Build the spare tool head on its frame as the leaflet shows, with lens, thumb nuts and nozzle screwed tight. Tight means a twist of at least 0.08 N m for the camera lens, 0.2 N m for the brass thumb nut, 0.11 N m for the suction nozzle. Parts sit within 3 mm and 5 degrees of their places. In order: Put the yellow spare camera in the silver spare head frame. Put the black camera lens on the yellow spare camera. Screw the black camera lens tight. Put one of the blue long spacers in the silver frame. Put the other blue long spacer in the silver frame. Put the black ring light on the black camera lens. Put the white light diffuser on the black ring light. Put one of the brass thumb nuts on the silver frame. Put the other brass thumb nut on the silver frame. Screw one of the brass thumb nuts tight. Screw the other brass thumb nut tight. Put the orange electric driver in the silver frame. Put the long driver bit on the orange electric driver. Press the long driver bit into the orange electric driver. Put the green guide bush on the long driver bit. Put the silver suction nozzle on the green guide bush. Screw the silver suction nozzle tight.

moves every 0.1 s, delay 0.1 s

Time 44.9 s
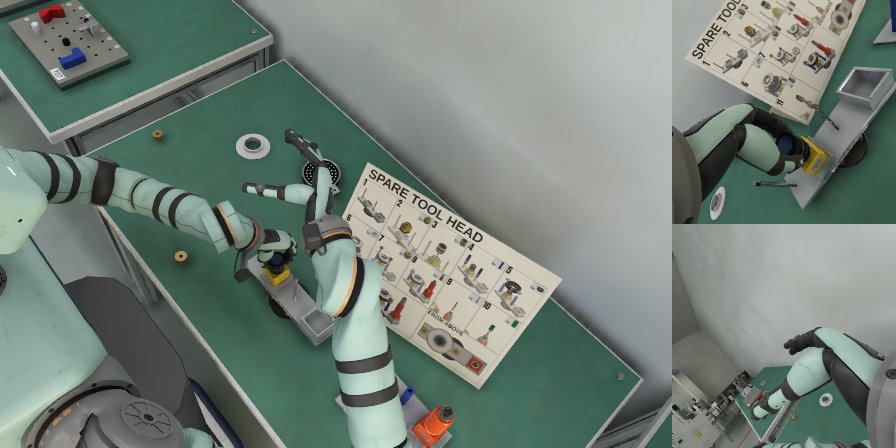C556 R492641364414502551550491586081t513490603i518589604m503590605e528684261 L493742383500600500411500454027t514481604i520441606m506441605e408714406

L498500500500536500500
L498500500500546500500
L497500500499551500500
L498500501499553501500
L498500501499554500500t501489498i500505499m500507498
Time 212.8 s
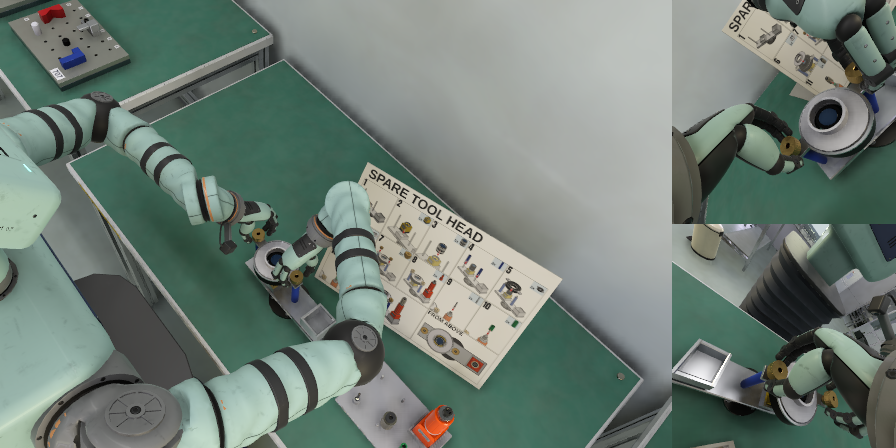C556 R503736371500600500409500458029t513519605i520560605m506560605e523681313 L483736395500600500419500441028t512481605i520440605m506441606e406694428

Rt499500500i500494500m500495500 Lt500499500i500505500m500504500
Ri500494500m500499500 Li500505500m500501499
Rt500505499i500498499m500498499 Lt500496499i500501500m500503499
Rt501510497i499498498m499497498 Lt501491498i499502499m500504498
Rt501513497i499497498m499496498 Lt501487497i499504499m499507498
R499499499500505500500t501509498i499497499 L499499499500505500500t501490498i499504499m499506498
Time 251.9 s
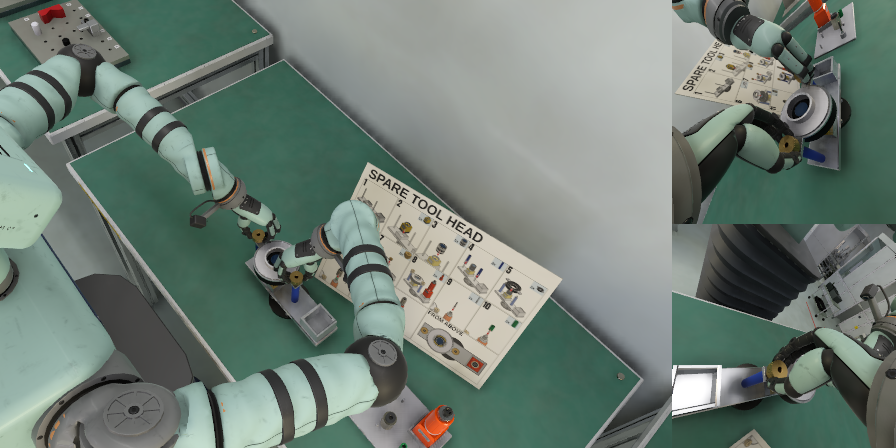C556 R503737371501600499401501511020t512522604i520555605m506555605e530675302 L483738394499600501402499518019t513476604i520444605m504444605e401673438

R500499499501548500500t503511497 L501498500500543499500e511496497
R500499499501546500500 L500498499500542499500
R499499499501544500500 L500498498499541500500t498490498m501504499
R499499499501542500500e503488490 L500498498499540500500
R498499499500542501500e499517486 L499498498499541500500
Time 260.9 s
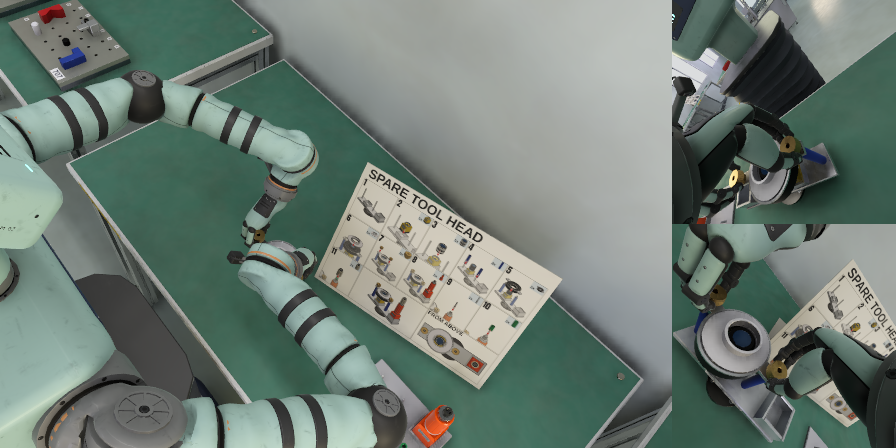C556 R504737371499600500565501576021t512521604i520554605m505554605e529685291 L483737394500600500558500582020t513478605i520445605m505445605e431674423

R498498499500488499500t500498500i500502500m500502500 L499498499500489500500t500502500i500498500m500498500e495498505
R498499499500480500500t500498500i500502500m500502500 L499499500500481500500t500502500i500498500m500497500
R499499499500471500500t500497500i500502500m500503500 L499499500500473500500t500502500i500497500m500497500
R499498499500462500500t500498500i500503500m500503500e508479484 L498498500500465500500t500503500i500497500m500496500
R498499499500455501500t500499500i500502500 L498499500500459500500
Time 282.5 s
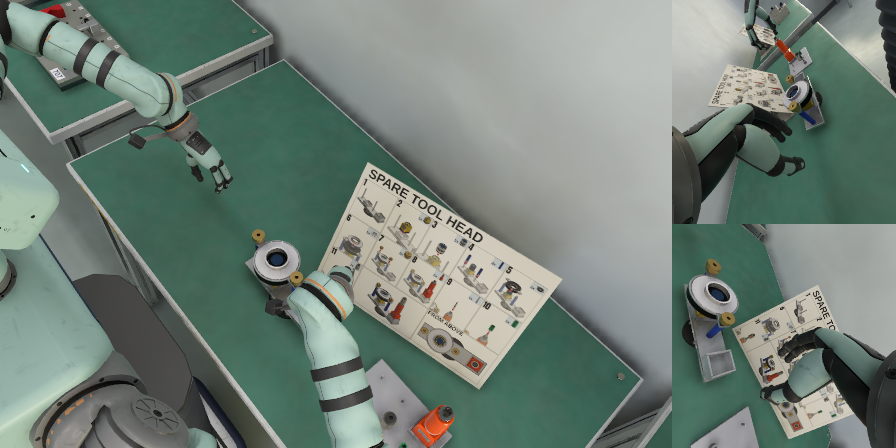C556 R523713347515599496528500596048t513509605i520569606m505570605e526692257 L457722417504600497409505541034t513484605i520438606m505438605e368652440

R519499472499483495500 L497495532495471489500
R519499472499483495500 L498495531497471488500
R519500471499483495500e487491470 L499495530498472487500
R519499471500483495500e486493473 L499494528499475486500
R519499472500483495500e487492477 L500494526500477487500
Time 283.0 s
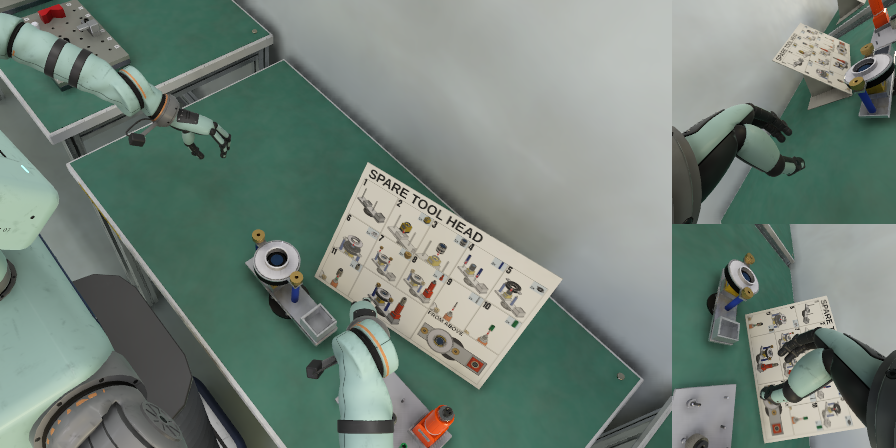C556 R534714332524597501496500600048t513509605i520569606m505570605e519686237 L457719434527596497404526487034t513484605i520438606m505438605e355654436

R518499472500483495500e487494480 L500495522501480490500
R519500472500483495500e488497484 L500496517502484492500
R519500472501483495500e489500487 L500497511502489494500
R519500472501483495500e490502490 L500498507502493496500
R519500471501483495500
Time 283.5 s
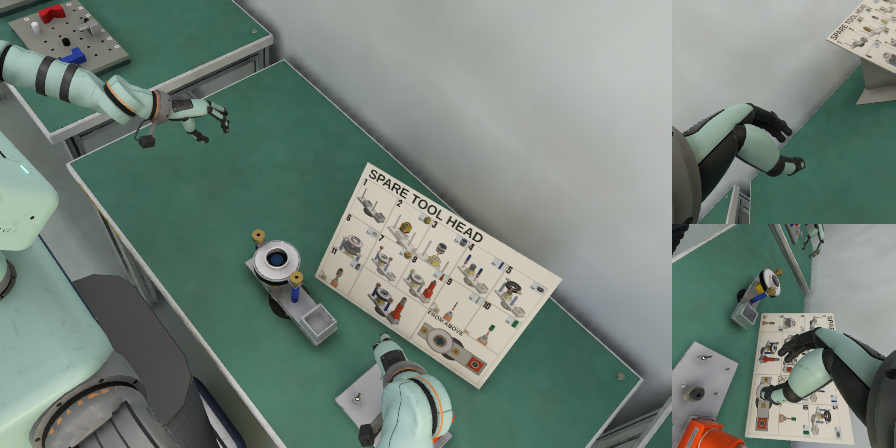C556 R545714317531594513464499593048t513509605i520569606m505570605e512684226 L457717445542590509419542458034t513484605i520438606m505438605e348666433

R519500472501483495500
R519501472502483496500 L499499500
R520503474502483496500
R519506478502485496500
R516508484501488497500
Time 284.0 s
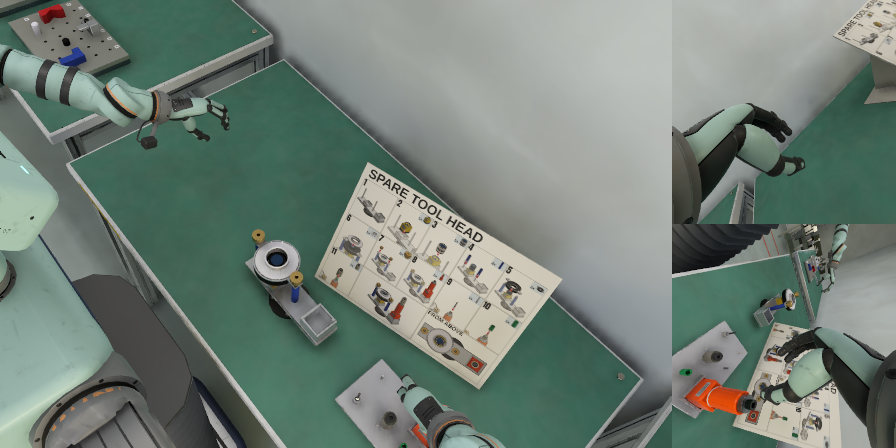C556 R557714303532591528436499577048t513509605i520569606m505570605e510685224 L457717446543589511421544457034t513484605i520438606m505438605e348668433

R511509492500492498500
R505508498
R501504500
hold
hold
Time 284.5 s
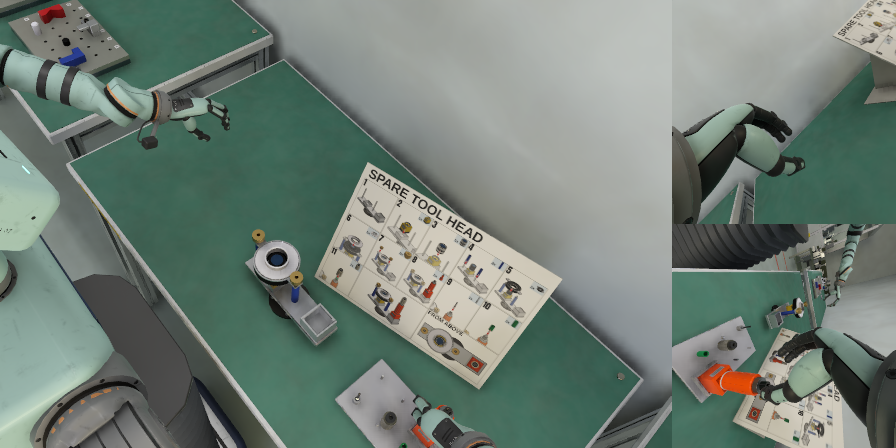C556 R562719299530589533427500569048t513509605i520569606m505570605e511687227 L457717446543589511421543457034t513484605i520438606m505438605e348668433

hold
hold
hold
R501503501
R503508503
R504512505
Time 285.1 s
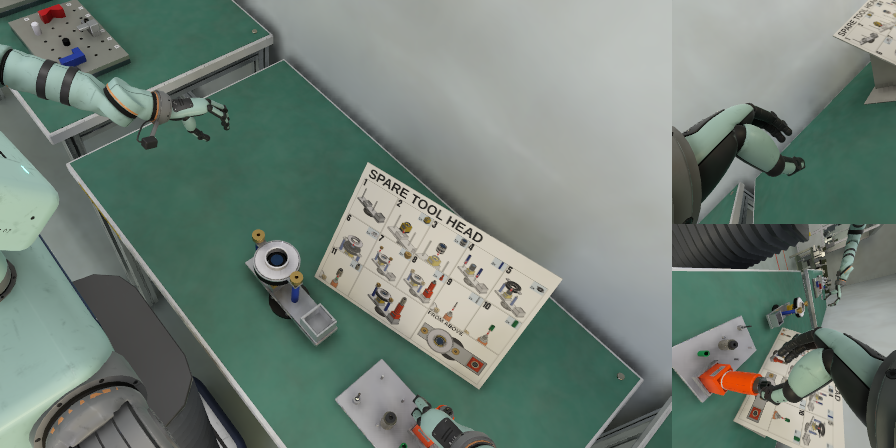C556 R563720299530590532427500569048t513509605i520569606m505570605e511688227 L457717446543589511421544457034t513484605i520438606m505438605e348668433

R505515506
R505514506
R504511504
R502510503
R503510503500500499500
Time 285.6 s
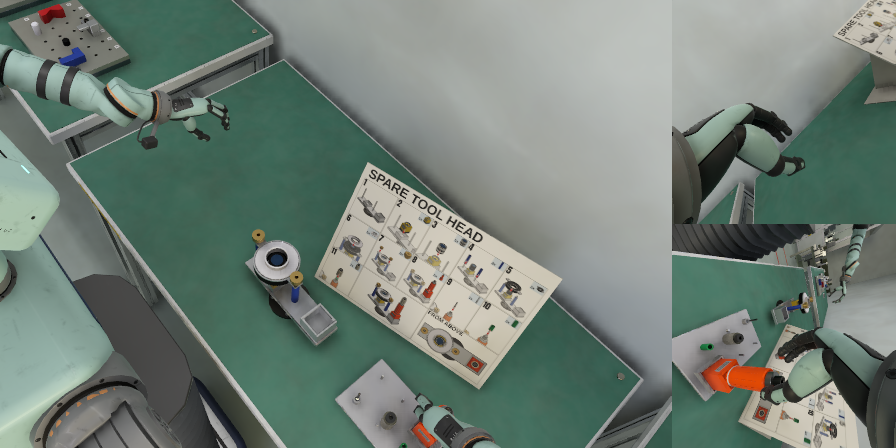C556 R566728302530590533427500569048t513509605i520569606m505570605e513693232 L457717446543589511421543457034t513484605i520438606m505438605e348668433

R503510504
R503509504
R503509504
R503509503
R502508503
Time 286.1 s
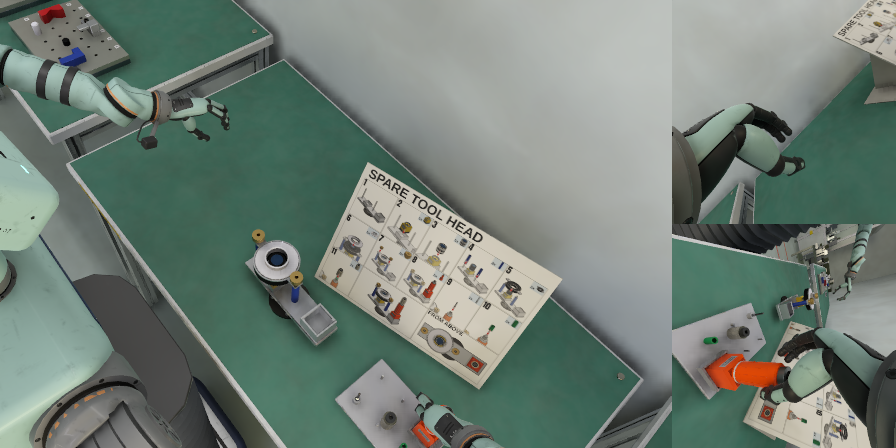C556 R568734304531589533427500568048t513509605i520569606m505570605e513696236 L457717446543589511421544457034t513484605i520438606m505438605e348668433

R501506502
R500503501
R500500500
hold
hold
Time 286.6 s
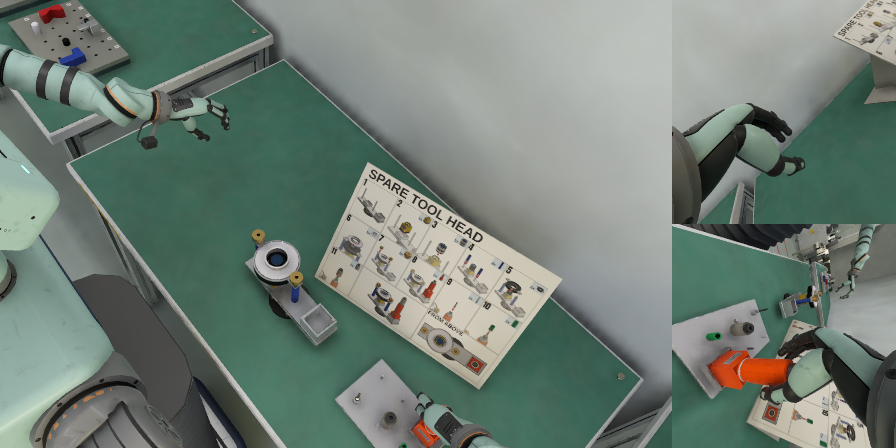C556 R569737306531589533427500568048t513509605i520569606m505570605e514698238 L457717446543589511421544457034t513484605i520438606m505438605e348668433

Rt500502500i500497500m500497500
Rt500504500i500495500m500495500
hold
Rt500505500i500495500m500495500
Ri500494500m500495500
Rt500504500m500495500
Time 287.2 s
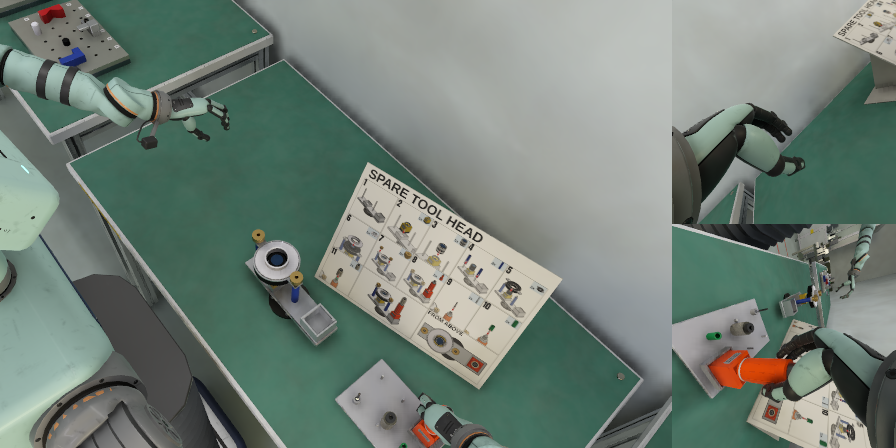C556 R569737306531589533427500569038t513513605i520564606m505564605e514698238 L457717446543589511421544457034t513484605i520438606m505438605e348668433

Rt500505500i500494500m500495500
Rt500505500i500494500m500495500
Rt500505500i500499500m500495500
Rt500506499i499497499m500498499
Rt501516496i499493498m500495498
Rt502524493i498487497m500490496
Rt502521494i499488497m500490496
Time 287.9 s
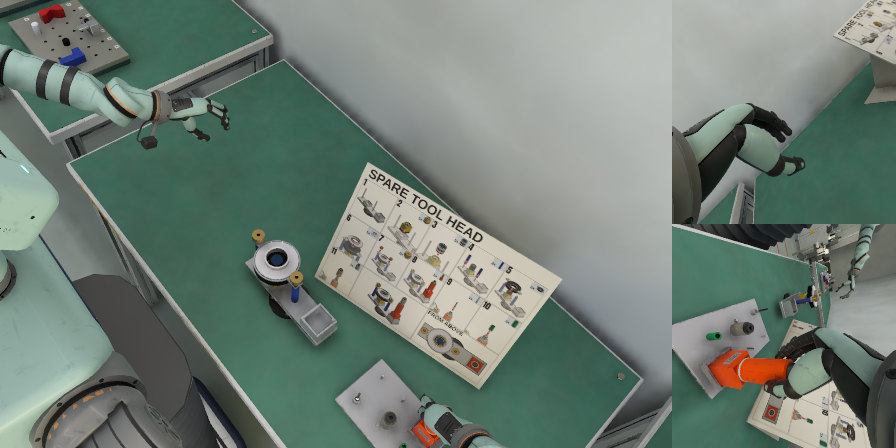C556 R569737306531589533427500569029t513518605i520559606m505559605e514698238 L457717446543589511421544457034t513484605i520438606m505438605e348668433

R499494500t502521494i498487497m500488496
R499490500
R499485500t501523493i498486496
R498480500t501525492i498485496m500488496
R493476503
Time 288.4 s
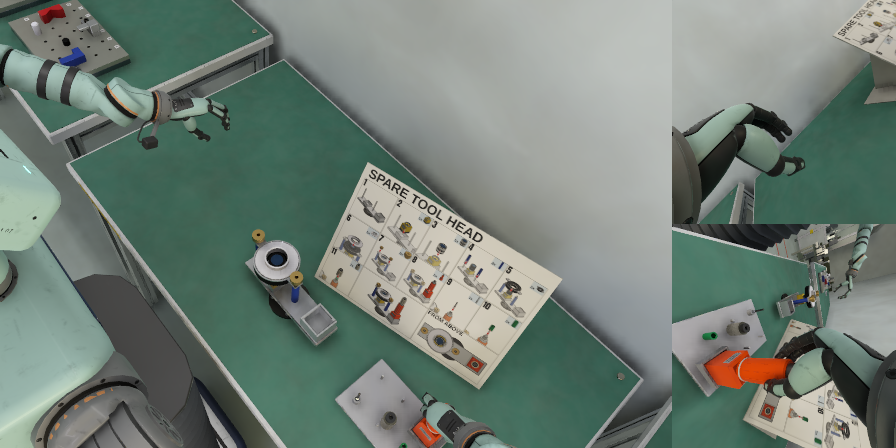C556 R569733306531589532427500569027t513518605i520558606m505558605e514696237 L457717446543589511421543457034t513484605i520438606m505438605e348668433

R488476509
R481479518m499488495
R474482525
R467485531
R463487536e501507507
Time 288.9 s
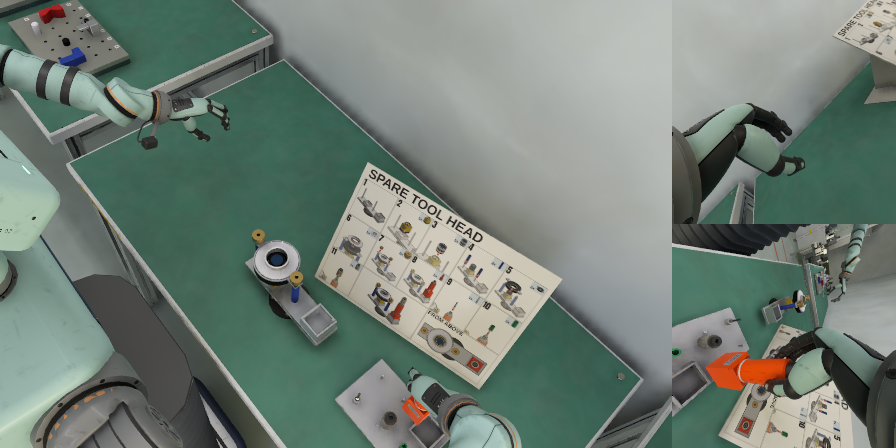C556 R559724314531589532427501569027t513519605i520558606m505558605e515693235 L457717446543589511421543457034t513484605i520438606m505438605e348668433

R461488537
R460489537501499500500
R460489538
R461490538
R461490537
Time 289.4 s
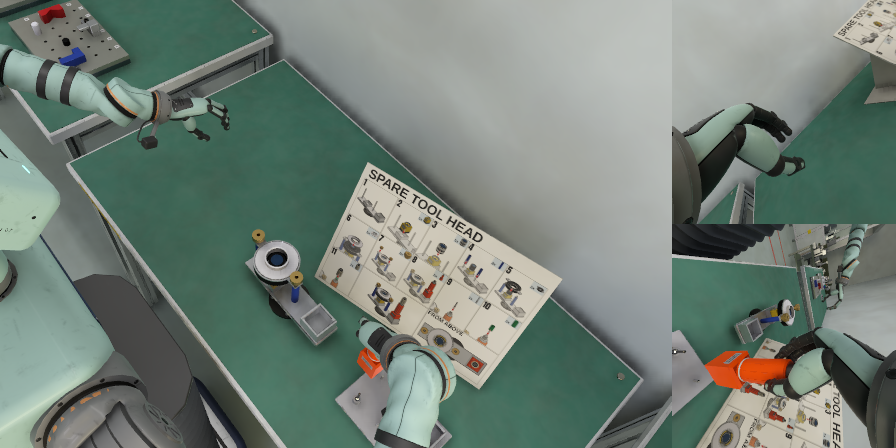C556 R538719335531589532427501568027t513519605i520558606m505558605e517695241 L457717446543589511421543457034t513484605i520438606m505438605e348668433

R461491536e508510528
R464493534
R468496530
R475500523
R482504516
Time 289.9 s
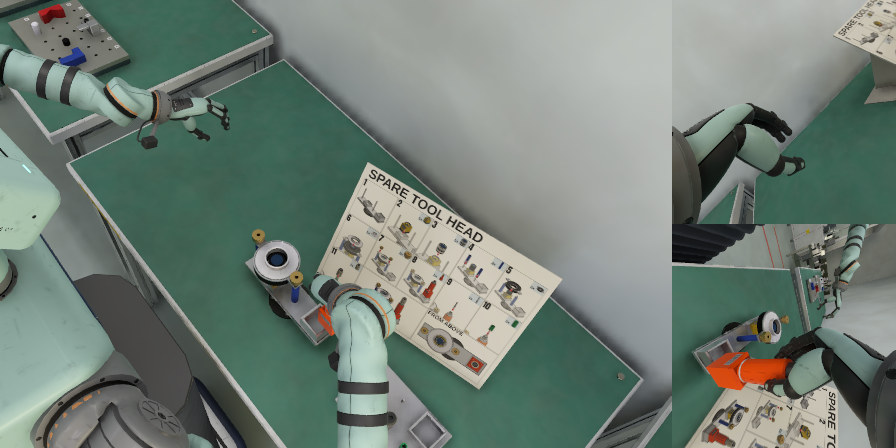C556 R519717353531589532427501568027t513519605i520558606m505558605e521699255 L457717447543589511421543457034t513484605i520438606m505438605e348668433

R489506509
R495505503
R498502499
hold
hold
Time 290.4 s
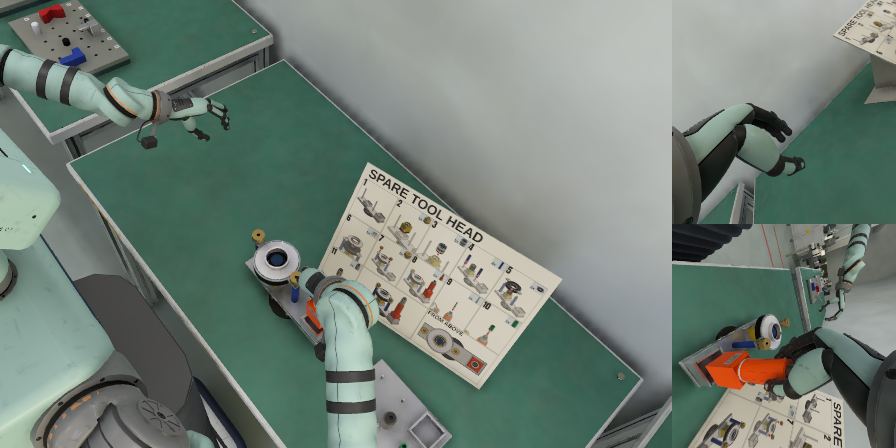C556 R515720357531589533427500568027t513519605i520558606m505558605e520703260 L457717447543589511421544457034t513484605i520438606m505438605e348668433

hold
hold
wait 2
R499499498
R499500498500499500500
R498501497
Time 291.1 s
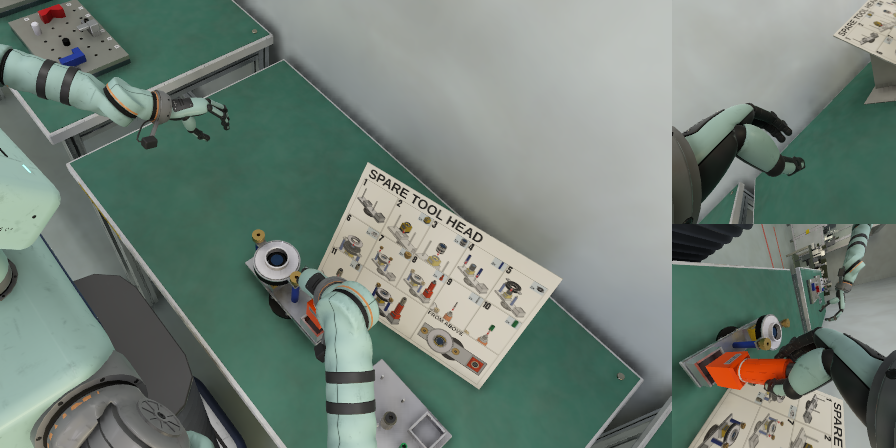C556 R515721356531589533427500568027t513519605i520558606m505558605e520703259 L457717447543589511421544457034t513484605i520438606m505438605e348668433

R498502497500499500500
R498502497
R498501497500499500500
hold
hold
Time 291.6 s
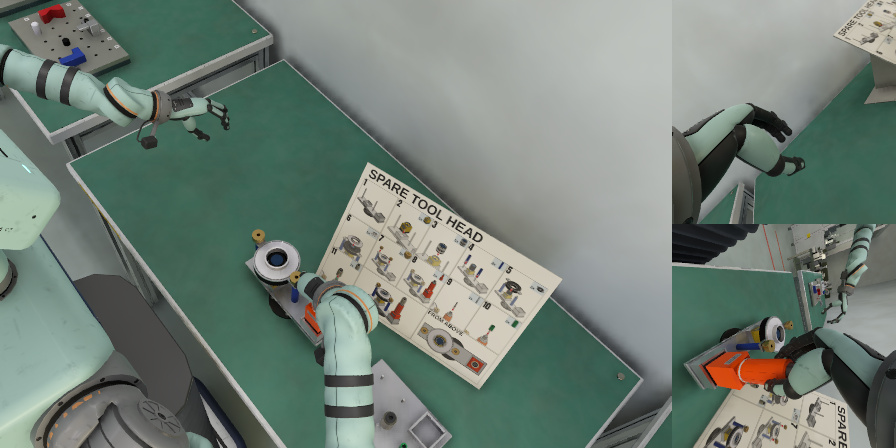C556 R515723356530589533425500566027t513519605i520558606m505558605e519704258 L457717447543589511421544457034t513484605i520438606m505438605e348668433

hold
hold
hold
hold
R499499499
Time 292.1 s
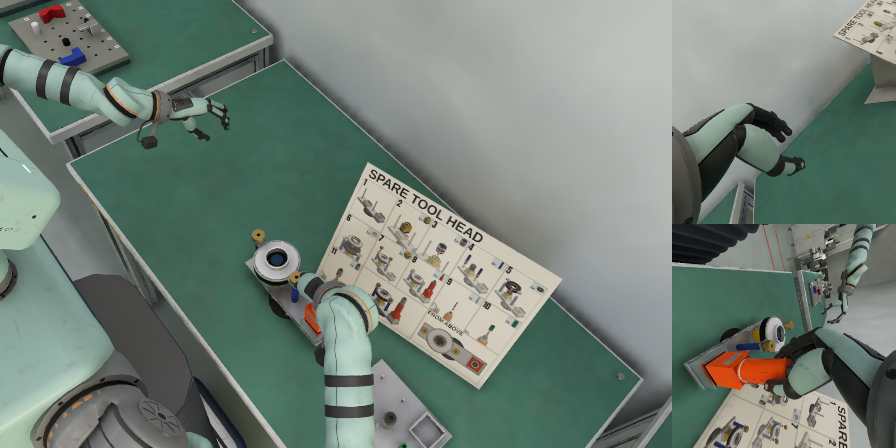C556 R515723356530589533425500566027t513519605i520558606m505558605e519704258 L457717447543589511421544457034t513484605i520438606m505438605e348668433

R499501499
R499502500
R499502500e495506502
R500502499e495506501
R500503499e497504500
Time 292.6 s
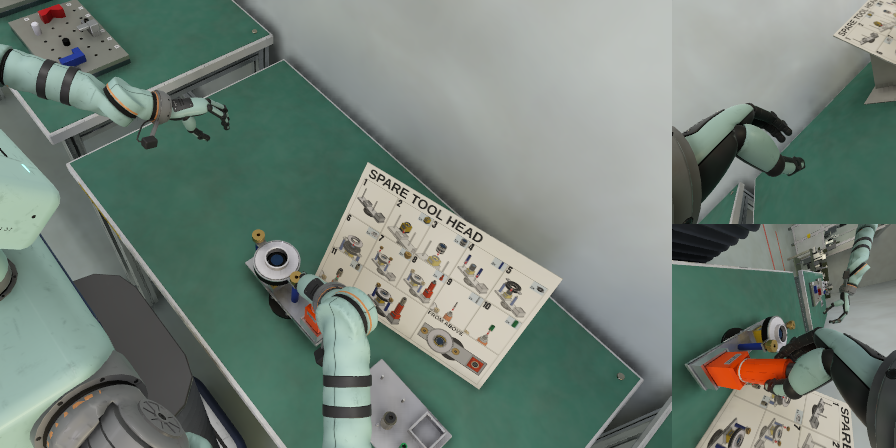C556 R515724356530589533425500566027t513519605i520558606m505558605e518705259 L457717447543589511421544457034t513484605i520438606m505438605e348668433

R499503500e499503501
R500502500
R500502500
R500503500
R499503499
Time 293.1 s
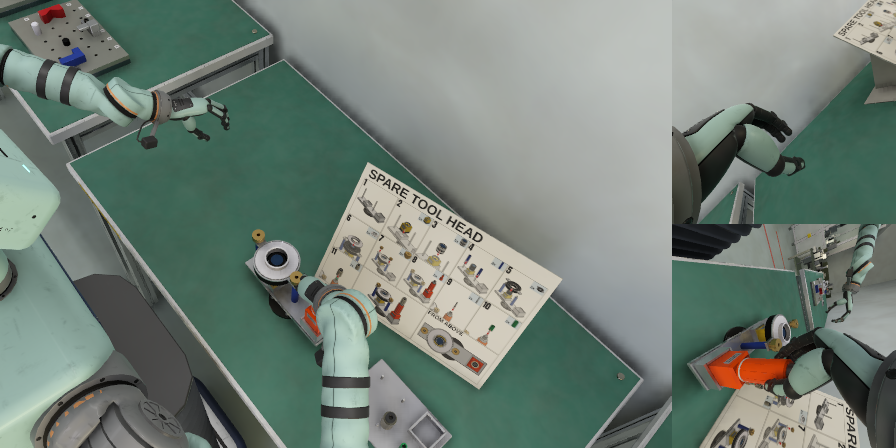C556 R515727357530589533425500566027t513519605i520558606m505558605e516707259 L457717447543589511421544457034t513484605i520438606m505438605e348668433

R499503499
R499502499
R499502499
R499502499
R499502499
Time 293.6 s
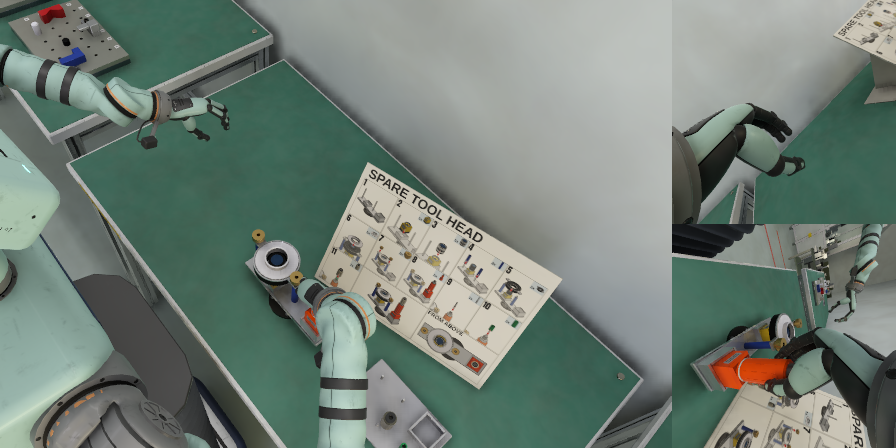C556 R515730357530589533425500566027t513519605i520558606m505558605e515709259 L457717447543589511421544457034t513484605i520438606m505438605e348668433

R499501499
hold
hold
R500499499t500513497i499493498m500494498
R500498499t501500500i500499500m500499500
Rt500499500i500501500m500501500
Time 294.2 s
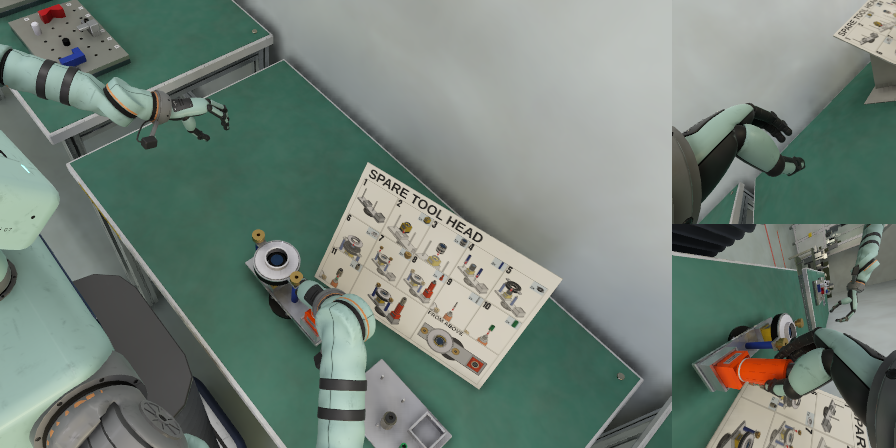C556 R515731357530589533425500566027t513518605i520558606m505558605e515709259 L457717446543589511421544457034t513484605i520438606m505438605e348668433

R499497499t500499500i500502500m500502500
Rt500499500i500502500m500502500
R499497498t500498500i500503500m500503500
R499494497t500493500i500508500m500508500
R497490496t500492499i500509499m500509499
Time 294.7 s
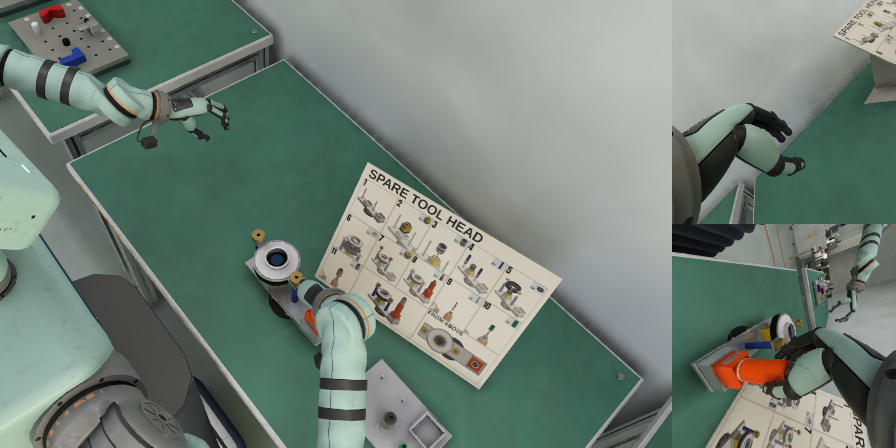C556 R515731356530589533425500566033t513515605i520561606m505561606e515709259 L457717446543589511421544457034t513484605i520438606m505438605e348668433

R494484494t500494499
R492478492t500498500m500503500
R491475491
R492476490
R494482492
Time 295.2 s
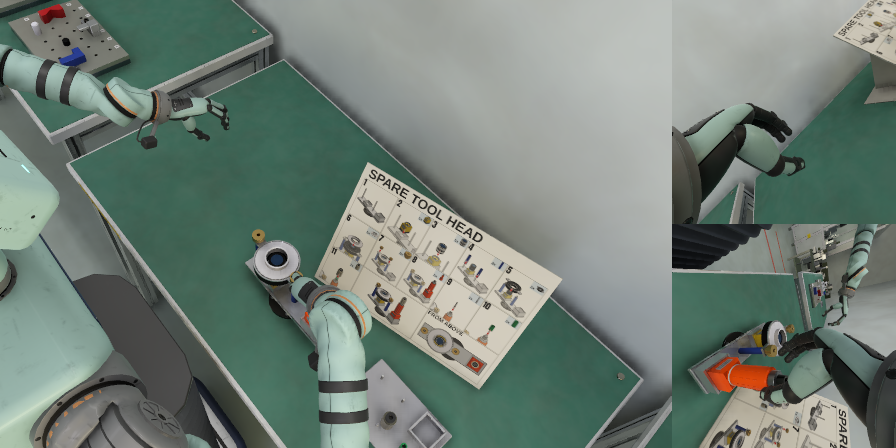C556 R512721353530589533425500567049t513508605i520570605m505570605e518704256 L457717447543589511421544457034t513484605i520438606m505438605e348668433

R496488495e502497499
Re500500501
hold
hold
hold
